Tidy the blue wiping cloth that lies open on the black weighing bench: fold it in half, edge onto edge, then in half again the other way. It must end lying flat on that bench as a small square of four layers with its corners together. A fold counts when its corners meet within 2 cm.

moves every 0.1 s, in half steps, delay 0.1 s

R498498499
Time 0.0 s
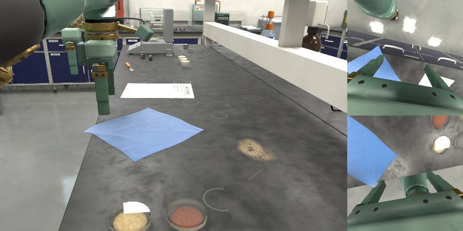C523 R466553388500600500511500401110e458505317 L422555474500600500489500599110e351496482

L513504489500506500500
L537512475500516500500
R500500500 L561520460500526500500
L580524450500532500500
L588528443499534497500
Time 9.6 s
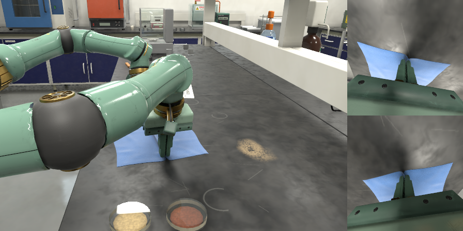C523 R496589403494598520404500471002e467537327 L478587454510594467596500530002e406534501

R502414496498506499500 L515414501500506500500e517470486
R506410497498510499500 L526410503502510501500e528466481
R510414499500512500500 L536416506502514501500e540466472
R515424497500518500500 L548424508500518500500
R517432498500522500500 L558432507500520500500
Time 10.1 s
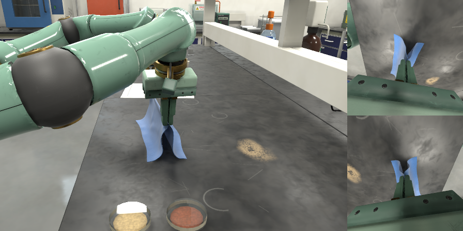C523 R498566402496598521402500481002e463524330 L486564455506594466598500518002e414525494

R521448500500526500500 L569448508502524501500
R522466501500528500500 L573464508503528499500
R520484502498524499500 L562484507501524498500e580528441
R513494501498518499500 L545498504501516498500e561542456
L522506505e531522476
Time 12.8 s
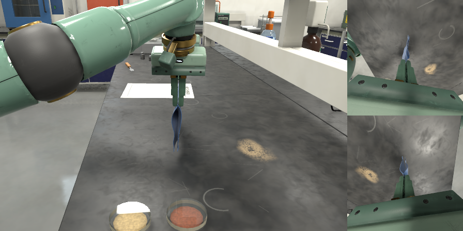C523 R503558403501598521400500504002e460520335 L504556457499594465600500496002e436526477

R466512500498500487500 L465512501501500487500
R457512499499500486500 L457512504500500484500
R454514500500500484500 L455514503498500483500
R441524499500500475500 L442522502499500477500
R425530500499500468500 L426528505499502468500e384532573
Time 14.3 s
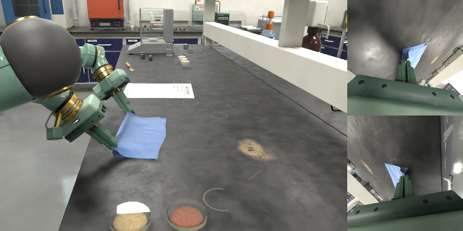C523 R462589404565574519424565504002e459519337 L463587458560571463575434497002e362551505

R489506499 L490504501500500496500
R503496499 L503494499
L507494499
R503498499 L503496499
hold
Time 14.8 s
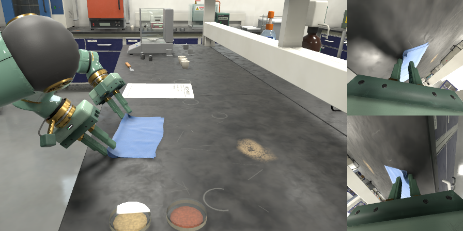C523 R462589404566573518426567503019e458518338 L463587459561570463574433497019e361552505

hold
hold
hold
R474490497500500500503 L475490504500500500503
R455478494500498500500 L457480508502502501507
R467464482494486503500 L471476498508514502500
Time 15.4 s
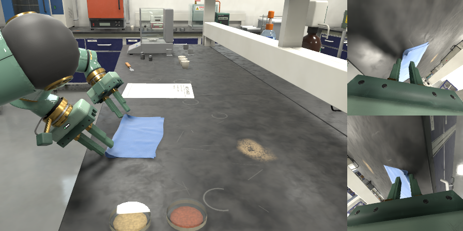C523 R456586403566573519426567501022e457516340 L457585460561570463574433495026e356554503

R491460467485472510500 L501478482517530507507
R503454449478458515500 L521478470526544510500
R504446434473448520500 L526472462533552511506
R503446424471446520500 L527470455534556512500
R505454421471446520500 L529476452534556512507
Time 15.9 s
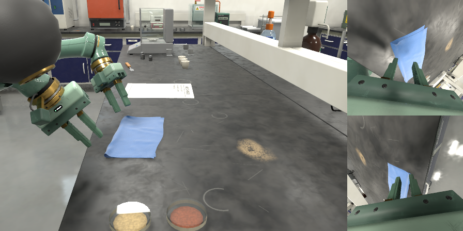C523 R456573387544587524426550455022e460509313 L463578451536586463566448445046e377544507

R504462418471444520500 L529482452533556511500
R504466418471444520500 L529486452533556511507e617450473
R503470420471444520500 L528492454535558510500e613456464
R504474422471444520500 L527500455535558510500
R504474427471444520500 L524508456534556512500
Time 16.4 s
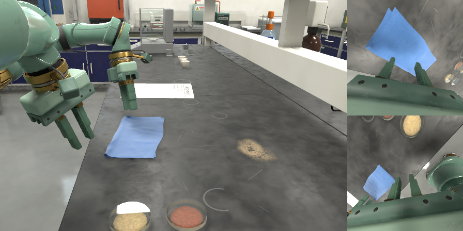C523 R457565368518597517451524416022e457508287 L470576439512597478533476409053e409530499

R503478433471446520500 L521514461533554511500
R502482446474454518500 L518520471529548509500
R501484462478462515500 L512520479522538505500
R500490479488478509500 L506520489512520502500
L501518498504506500500
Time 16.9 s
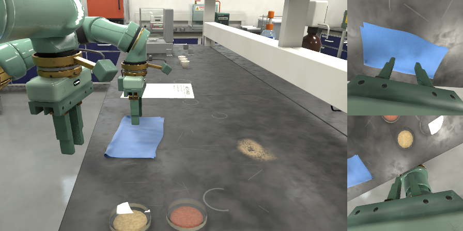C523 R457561355500600501485501401022e453506283 L474581432500600500496500400053e426525486

L497510501
hold
R498498499
hold
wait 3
R499500502 Le502508501
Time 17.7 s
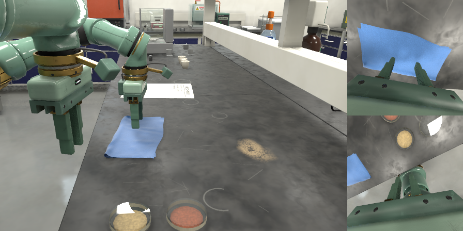C523 R457561355500600501485501401022e453505283 L474582432500600500496500400053e426525487

hold
hold
hold
L518504510
L537510520500498500500
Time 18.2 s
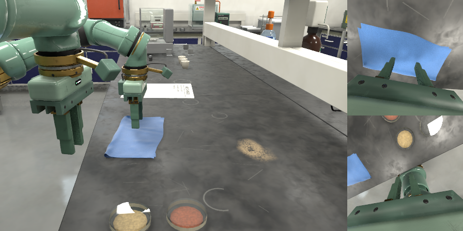C523 R458561355500600501485501401022e453505283 L474582433500600500496500400053e427527487

L552514526500496500500
L561518531
L557520529501496498500
L547520523e520524488
L527520513
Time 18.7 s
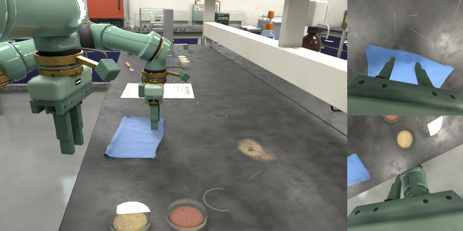C523 R458561355500600501485501401022e453505283 L489587440500600500499500400053e432531483

L509522505
L499518502
L497514501e500500500
L498508499e501494498
hold
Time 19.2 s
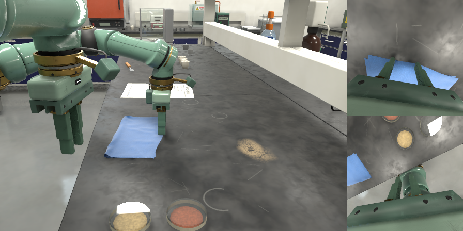C523 R457561355500600501485501401022e453506283 L491591441500600500499500400053e432532483

hold
hold
L498506504500498500500
L496504507500494500500
L495504509502492501500
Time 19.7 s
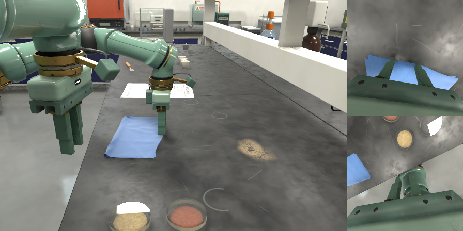C523 R457561355500600501485501401022e453506283 L491591441500600500500500400053e432532483

L494504511502492501500
L496504511500492500500
L494504511500494500500
hold
hold
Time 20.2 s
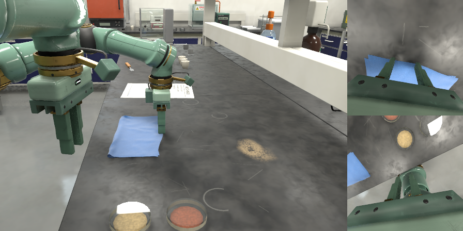C523 R457561355500600501485501401022e453506283 L490591443500600500507500400053e431532484

L499504502
hold
R503500504498500499512
R515510518498498499500
R533520536500494500517
R550530555500492500500
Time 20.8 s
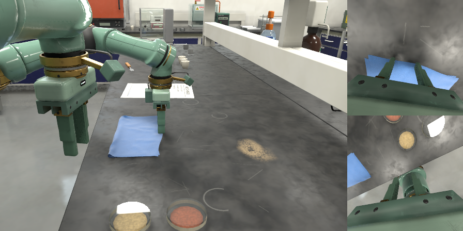C523 R461563359500600500487500401051e456506288 L490591443500600500507500400053e431532484

R562538566500492500515
R568544572501492498500
R566546571501492498516
R566546571503492499500
R565548568503492499508
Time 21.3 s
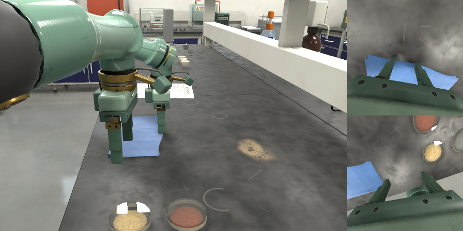C523 R479575377499600500495500400082e463514308 L490591443500600500507500400053e431532484

R564554567501492498500
R560556565501492498500
R549550552501494498500
R534540537502494496500
R519528520
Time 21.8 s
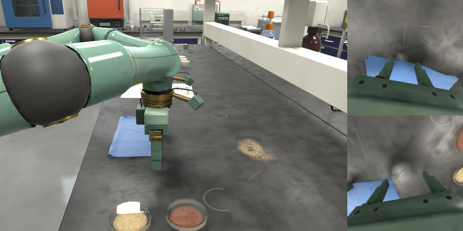C523 R493589392499600499501499400090e465525327 L490591443500600500507500400053e431532484

R506516506
R500506500
hold
hold
R501504498
R502508496
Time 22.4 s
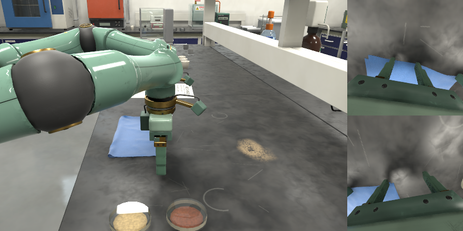C523 R494591393500600500502500400090e465527327 L490591443500600500507500400053e431532484

R502512496
R500512500
hold
hold
L496504503500498500500
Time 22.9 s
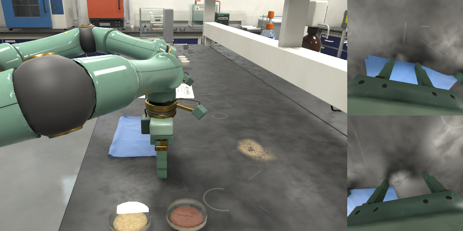C523 R494593392501600501502501400090e465528327 L490591443500600500507500400053e431532484

R498504499 L495504504500496500500
L496504507500494500500
L496504507500494500500
L493504508502494501500
L493504508502494501500
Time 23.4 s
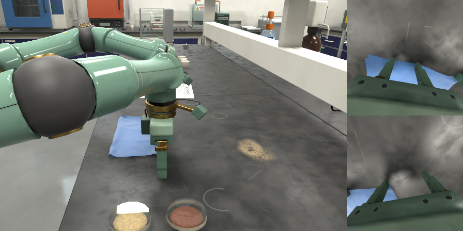C523 R494593392501600501502501400090e465528326 L490591445500600500511500401053e430531485

L496504507500496500500
L496504507500496500500
hold
hold
hold
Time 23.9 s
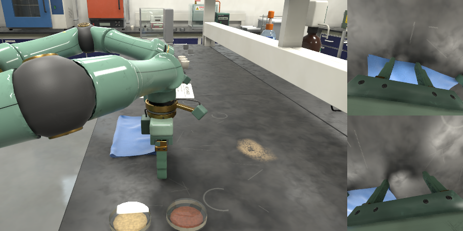C523 R494593392501600501502501400090e465528326 L489591446500600500514500401053e429531486

hold
R500494500 L499490502
R504484497 L496478500
R506472489 L480468487
R506464481 L460464473500504500500
R504462472 L447468464e481482510
R500466470 L442474461499504502500e484488509
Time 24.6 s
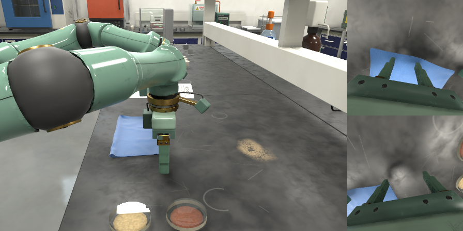C523 R496586389501600500502500400090e465523324 L482584441500600500513500401053e425527487

R500472475 L446478466499506502500
R500482479 L455484470
R500492488 L473498483500502500500
L492508493
L498508499
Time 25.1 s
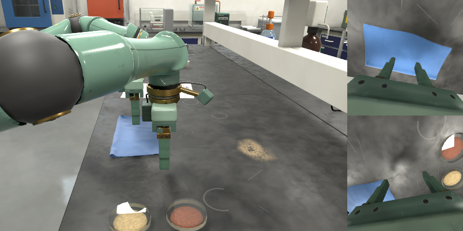C523 R496582384501600500502500400090e465520319 L472582435501600500510500400053e423525489

hold
hold
R498498499
R495496497 L501500498
R478482486500502500500 L500508491500504500500
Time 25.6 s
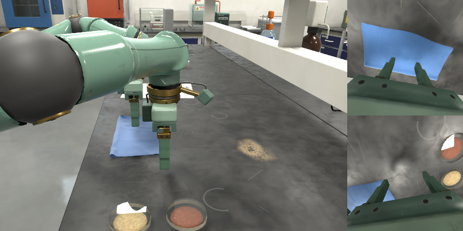C523 R496582384500600500502500400090e464520319 L473583435500600500510500400053e423525488

R457468470 L501518485500506500500
R438458455500504500500 L500524488
R426456448 L499524497
R419456444499504502500 L498524499
R416460440499504502500 L498522499
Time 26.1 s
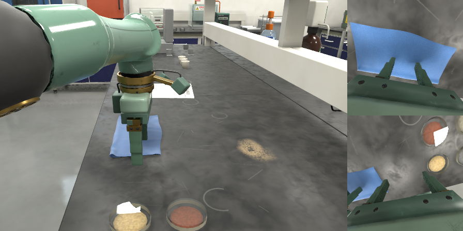C523 R479572373501600501498501400090e461511303 L473589433500600500507500400053e425527488

R415462439499504502500 L498518499
R416464440499506502500 L500514500
R429468450
R446476461499504502500 L497504501
R470486479
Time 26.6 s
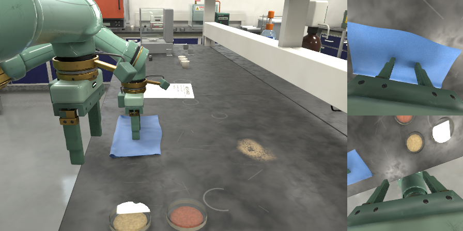C523 R460563359501600501494501400090e455506287 L473591433500600500507500400053e426529488

R488494493
hold
hold
L500504500500502500490
R500500500 L499504502500502500490
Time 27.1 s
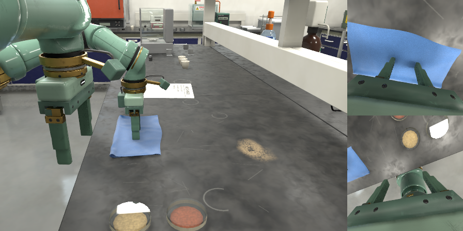C523 R458562358500600500494500400090e455506286 L473591433500600500507500400051e426529488

L497504501499500502490
L498504499499498502490
L498504499500500500490
L498504499500502500490
L499504502500500500490
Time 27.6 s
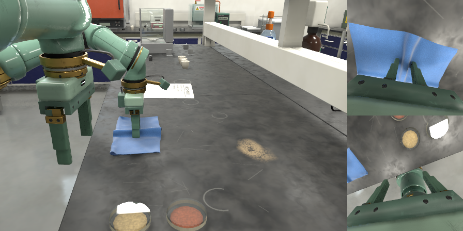C523 R458562358500600500494500400090e455506286 L473591433500600500507500400023e426528488

L499504502500498500490
L500504500500500500490
L498504499500502500493
L498504499500500500494e501510503
L498502499
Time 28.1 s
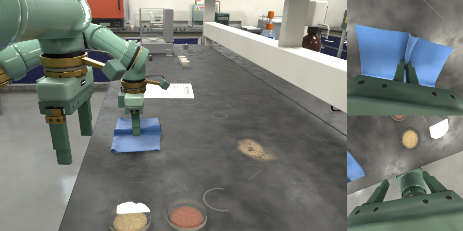C523 R458562358500600500494500400090e455506286 L473591433500600500507500400007e426529488

L497486501
L498468499
L500454500
L500454500
L500466500
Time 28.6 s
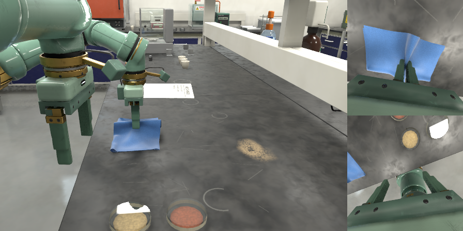C523 R458562358500600500494500400090e455506286 L473583433500600500507500400007e425525487

L498478499
L498490499
hold
hold
hold
L498510499
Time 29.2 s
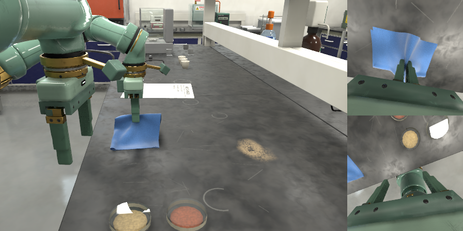C523 R458562358500600500494500400090e455506286 L473581433500600500507500400007e424523487

L498522499
L499530502e504522505
L499532502e504524505
L500530500e506520501
L498526499
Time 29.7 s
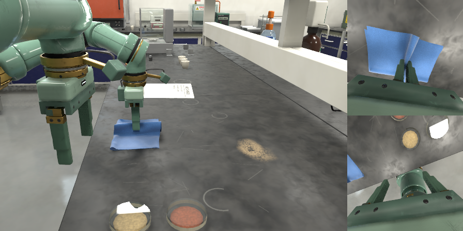C523 R458562358500600500494500400090e455506286 L473588433500600500507500400007e426528488

L498522499
L499516502500500500506
L497510501
L497506501500500500517
hold
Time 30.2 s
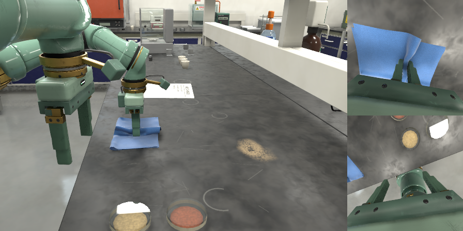C523 R458562358500600500494500400090e455506286 L473591433500600500507500400027e426529488

L498506499500500500514
hold
L497506501500502500516
hold
L497506501501500503500
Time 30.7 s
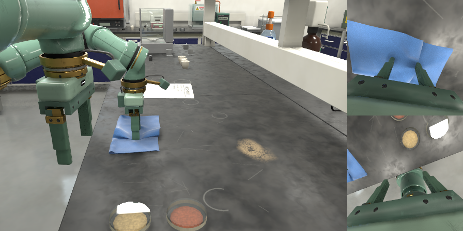C523 R458562358500600500494500400090e455506286 L473591433501600500506500400056e426529488

hold
L498504499
L498492499500500500500
L500482500
L500484500
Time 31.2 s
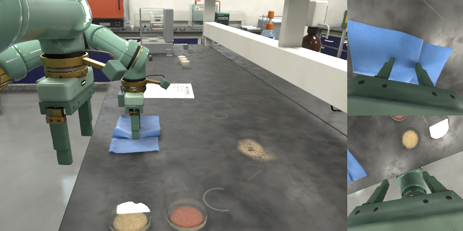C523 R458562358500600500494500400090e455506286 L473589433500600500507500400057e426528488

hold
L497498501
hold
L498498499500500500511
L500494496
L500492491500500500503
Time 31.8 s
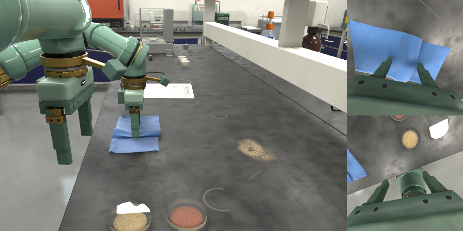C523 R458562358500600500494500400090e455506286 L473588433500600500507500400070e426527488

L500502491
L498514495
L499518497
L498516499500500500508
L498510499
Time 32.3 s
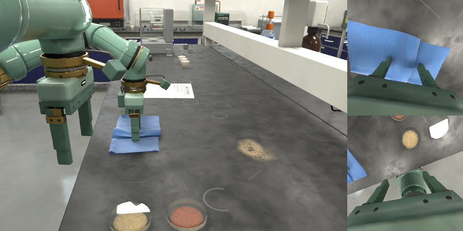C523 R458562358500600500494500400090e455506286 L473591432500600500507500400078e427528487

L498504499500500500509
hold
L499504502500500500508
hold
hold
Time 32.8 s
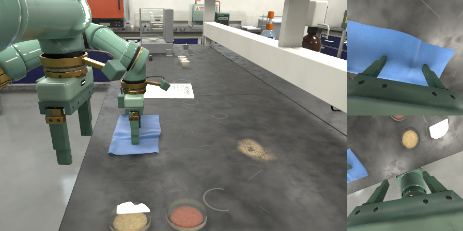C523 R458562358500600500494500400090e455506286 L473591432500600500507500400095e427528487

hold
L499502502
L499490502
L498476504500500500490e493496505
L498472508500500500475
L498478512500498500469
L499488513
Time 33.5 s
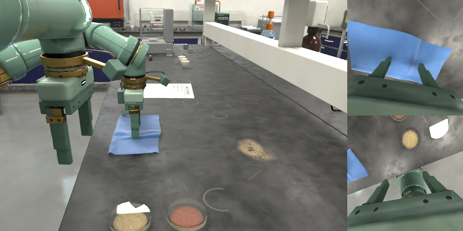C523 R458562358500600500494500400090e455506286 L473587433500600500507500400056e425527488

L499496511500500500500
hold
hold
hold
L513496501500506500508
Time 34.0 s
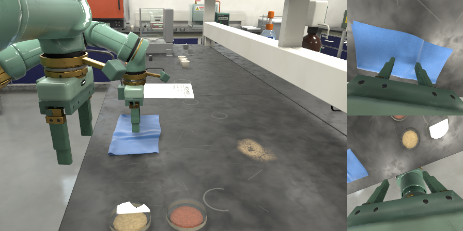C523 R458562358500600500494500400090e455506286 L473586435500600500507500400054e424527488

L530494503498512499520
L545500502498514499500
L552506501500516500503
L549510502500516500500
L538514501498514499500
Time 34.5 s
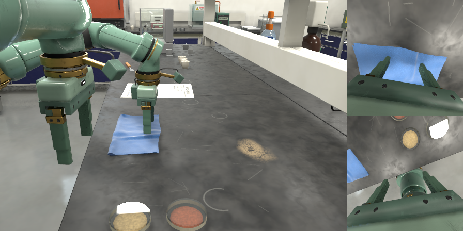C523 R458562358500600500494500400090e455506286 L484587435499600499494499400077e431529483

L521516500498508499500e512522495
L506520501
L500518500501500498500
L498512499
L498506499
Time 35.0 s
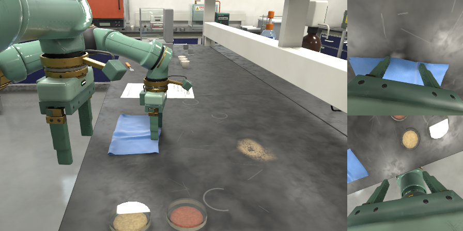C523 R458562358500600500494500400090e455506286 L487591435500600499490499400077e432532483

hold
hold
L498506499498502499504
L498506499498502499509
L497506501499500502500
hold
